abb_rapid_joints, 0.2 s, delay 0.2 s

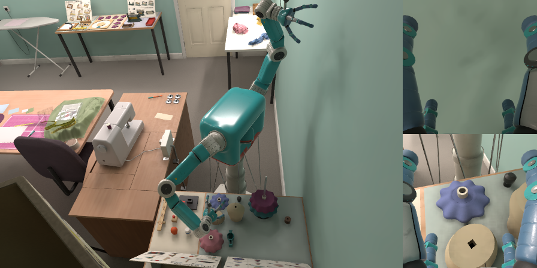R joints -35 68 -5 97 130 -88 7, 101 -404 879, -20 91 -37, 75 -10 -66, 126, tips 0 -73 123, 72 0 123, 0 73 123, -73 0 123. L joints 157 34 -38 44 -127 103 -32, 308 108 1800, 98 -14 -13, -6 -89 46, 126, tips 0 73 123, 73 0 123, 0 -73 123, -73 0 123. Torso joints 516. Base. Camera 644 -1058 2326, -47 54 -70, 82 57 -11
T_ROB_R: MoveAbsJ [-35.0,67.9,-4.9,96.9,129.5,-88.3,6.8], vmax, fine, tool0;
T_ROB_R: g_MoveTo 126.1;
T_ROB_R: Set_thumb [0.0,-72.5,123.3];
T_ROB_R: Set_index [72.4,0.0,123.3];
T_ROB_R: Set_middle [0.0,73.0,123.1];
T_ROB_R: Set_ring [-72.9,0.0,123.1];
T_ROB_L: MoveAbsJ [157.0,34.5,-37.9,44.3,-127.3,103.3,-31.9], vmax, fine, tool0;
T_ROB_L: g_MoveTo 126.1;
T_ROB_L: Set_thumb [0.0,72.7,123.1];
T_ROB_L: Set_index [72.8,0.0,123.1];
T_ROB_L: Set_middle [0.0,-72.8,123.1];
T_ROB_L: Set_ring [-72.8,0.0,123.1];
Set_torso [516.0];
Set_base [0.0,0.0,0.0];

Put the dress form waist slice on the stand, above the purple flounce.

T_ROB_R: MoveAbsJ [-32.8,66.2,-6.9,94.6,128.1,-88.4,6.2], vmax, fine, tool0;
T_ROB_R: Set_thumb [0.0,-73.4,123.2];
T_ROB_R: Set_index [72.3,0.0,123.3];
T_ROB_R: Set_middle [0.0,72.4,122.9];
T_ROB_R: Set_ring [-72.6,0.0,122.8];
T_ROB_L: MoveAbsJ [157.0,34.4,-37.9,44.2,-127.3,103.2,-32.0], vmax, fine, tool0;
